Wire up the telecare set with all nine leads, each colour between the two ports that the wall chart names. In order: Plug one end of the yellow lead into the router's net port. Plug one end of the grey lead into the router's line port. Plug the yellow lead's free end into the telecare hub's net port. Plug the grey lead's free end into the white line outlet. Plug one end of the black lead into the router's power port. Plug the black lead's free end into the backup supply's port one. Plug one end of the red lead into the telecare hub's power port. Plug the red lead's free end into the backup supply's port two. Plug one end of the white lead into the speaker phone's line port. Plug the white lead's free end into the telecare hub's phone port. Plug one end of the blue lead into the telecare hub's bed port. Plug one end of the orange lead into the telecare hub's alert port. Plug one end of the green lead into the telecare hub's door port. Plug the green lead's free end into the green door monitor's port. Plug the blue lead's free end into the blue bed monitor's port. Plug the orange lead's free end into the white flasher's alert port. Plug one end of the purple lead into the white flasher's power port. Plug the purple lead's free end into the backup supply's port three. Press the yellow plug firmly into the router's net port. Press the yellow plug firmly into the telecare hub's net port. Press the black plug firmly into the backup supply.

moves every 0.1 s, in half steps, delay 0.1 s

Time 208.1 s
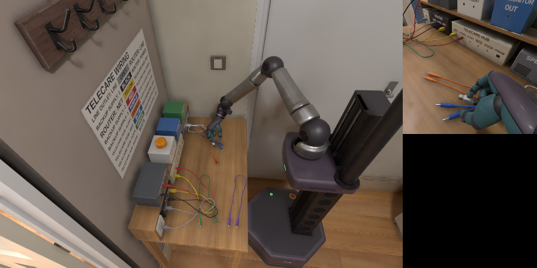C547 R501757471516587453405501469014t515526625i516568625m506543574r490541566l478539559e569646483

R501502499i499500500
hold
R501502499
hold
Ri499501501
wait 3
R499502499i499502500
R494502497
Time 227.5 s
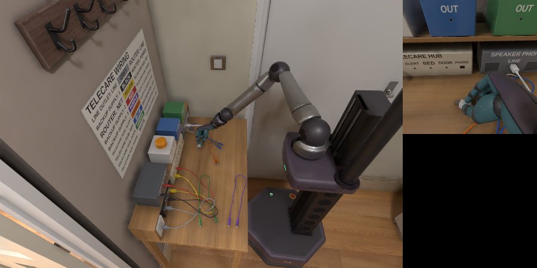C547 R477758468474581447410500545000t515538624i516557626m506544574r490540566l479539560e580658491

hold
Ri500499500
Ri500498500
R504500496t500495500i499502499
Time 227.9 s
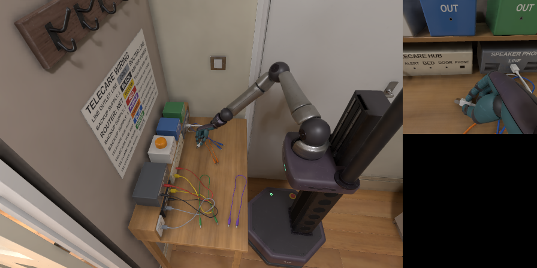C547 R477758468474581447410500545000t515538624i516560626m506544574r490540566l479539560e580658491

R507498493503500497500
R508494489506500497500t500493500i499506499
R510492484508500497500i499505499
R511492483508500497500
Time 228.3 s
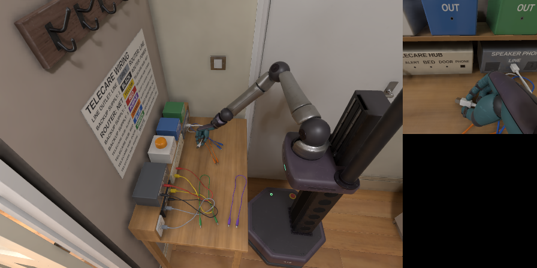C547 R478758468475582448410500545005t515533624i515562625m506544574r490540566l479539560e581657491

R510494484i500500501
R508496486i500498501
R508498486
R508500486
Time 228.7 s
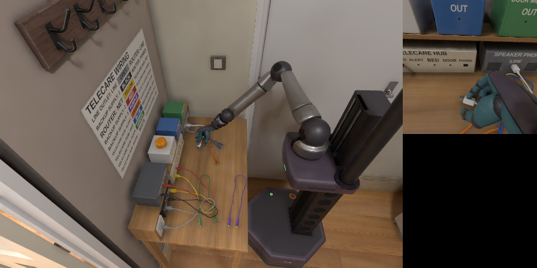C547 R479757465476584451411500545009t515530624i515565626m506543574r490540566l479539560e583658491

R510500487
R508500491
hold
hold
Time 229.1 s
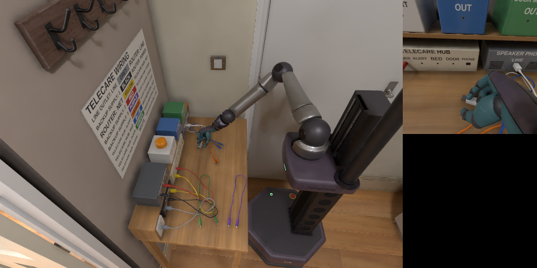C547 R480758463476584451410500545009t515530624i515564626m506543574r490540566l479539560e585659492

hold
R501498499496512493500e506506503
R501498499491526489500e507512504
R501498499488540483500
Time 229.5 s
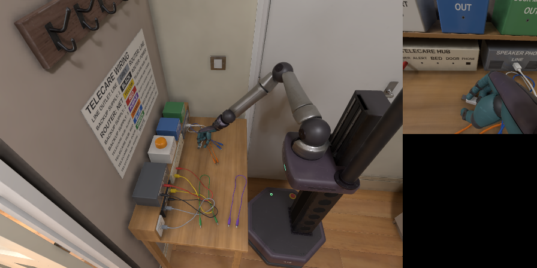C547 R480758463476584451411501546009t515530624i515564626m506543574r490540566l479539560e585660492

R501498499488546483500t500501500i500498500e519536510
R499498501486550483500t501505499i501493498m500500499r500500499l500500499
R499498504487550485500t501509498i502490497m500500497r501500497l500500497
R499496504487550488500t501513496i502487496l501500497
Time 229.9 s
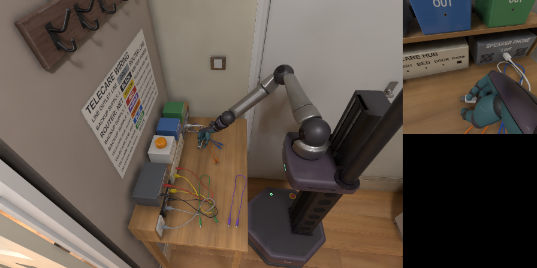C547 R480757463472583452426513566006t515531624i516561625m506543574r490540566l479539559e588665493

R499498504490550490500t500507498i500494498m500500497r500500497l501501497e499542504
R499498504491550495500t499498502i499505503m500500503r500500503l500500502
R500500506496550499500t499495502i499505502m500500503r500500503
R500500506499550499500t500502500i500498500m500500501r500501501l500500501
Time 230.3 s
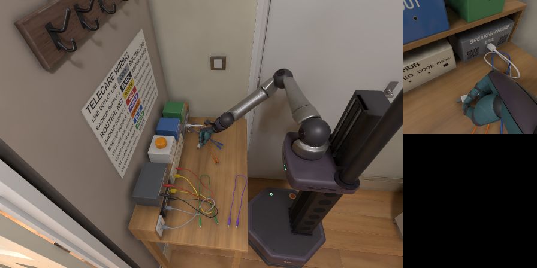C547 R479757465463582455449522583000t515539623i517553623m506543571r490540563l479540557e588671494

R500500503500550500500t500503501i500497501m500500501r500501501l500500501e479540499
R499500501500550500500i500498501
R500498497501550501500t500502501i500497501
R500500494500550500500
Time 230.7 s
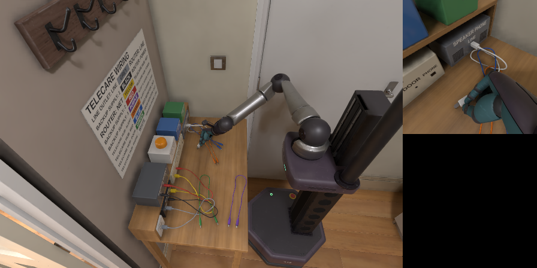C547 R479757466452581467475523594000t515539624i516553626m506543574r490541566l478539559e585678494

R500498492501550499500t501507498i501493498m500500499r500500499l501500499e449526487
R500500492501550499500t501513495i502487495m500500497r500500497l501500497
R498498493503548500500t502516494i503485494
R498500493513534498500m500500497r500500497l501500497
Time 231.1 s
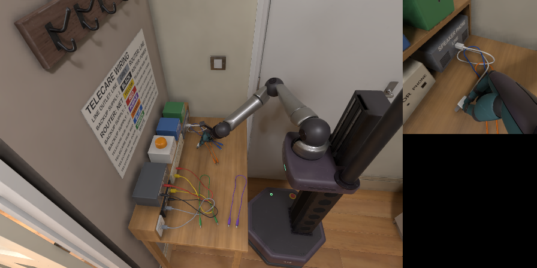C547 R478758466445582482503523597000t515541624i517551625m506543573r490541565l479539558e578682492

R500500494521520498500m500500497r500500497l500500498
R500500494520506497500t501514495m500500497l500500498
R500498497513502498500m500500497r499500497l500500498
R501498499m500500497r499500497l500501498
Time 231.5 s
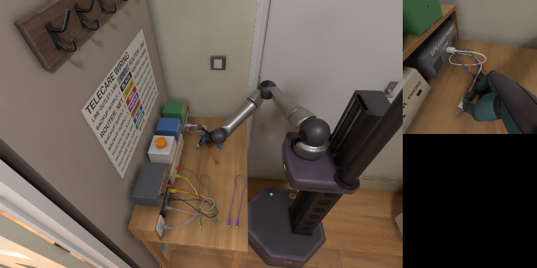C547 R478758466444583498518515597000t516542624i521550626m506543569r491540561l479539555e569683489

Rm500500497l500501498
Rm500500497r500501497l500501498
Rm500500497l500501498
R501494496500498500500t501512495i499487494m500500499r500501499l500500499e506504503
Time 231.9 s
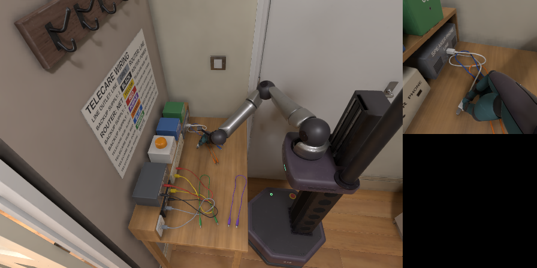C547 R478758466444583500519512597000t516542624i521551626m506544565r490540558l478540552e568683489

R500486492497494500500t500504498i498494497m500500504r500500503l501499502
R501480490496478501500t500493500i496506500m500500506r500501505l501498506
R498482493494456500500t499490500i496512500m500500506r500499507l500499504
R497486500494434500500m500500506e574466527
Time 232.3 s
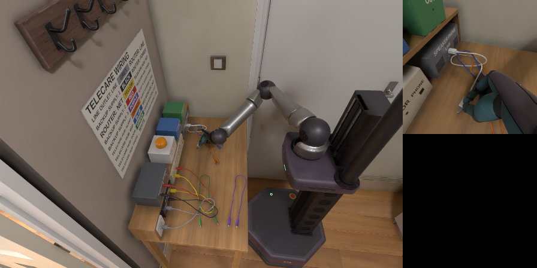C547 R478756464444583497515514598000t515540624i518552625m506543568r490541560l479540554e569682489

R496492507494420500500r500500502l500500502
R497496511494412500500t500498500r500500502
R497498514496408499500m500500501
R497496514496418499500l500500502e537428502
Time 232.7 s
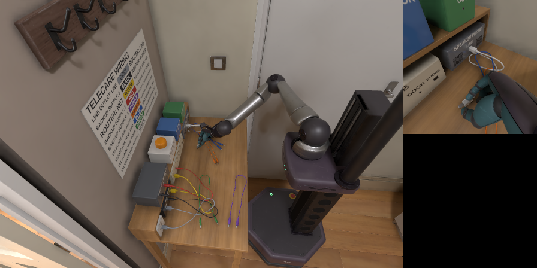C547 R477755464451583472474517595006t515531624i516562625m506543574r490541565l478539557e582675493

R496494513497436500500e513436496
R496494510497454500500e493444490
R497498506497464500500e471432481
R497498506497468500500l501500500
